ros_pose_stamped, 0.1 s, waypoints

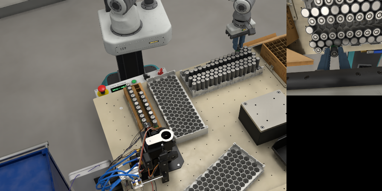R 422 440 92, 0 0 -100, 14 -99 0, 17. Camera 1484 -107 1144, -65 6 -76, 21 97 -9
pose: {position: {x: 0.4220, y: 0.4397, z: 0.0923}, orientation: {x: 0.998, y: 0.069, z: -0.001, w: 0.001}}
gripper: {position: 0.0172}

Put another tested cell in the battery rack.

pose: {position: {x: 0.4229, y: 0.4404, z: 0.0897}, orientation: {x: 0.998, y: 0.065, z: -0.001, w: -0.001}}
gripper: {position: 0.0121}
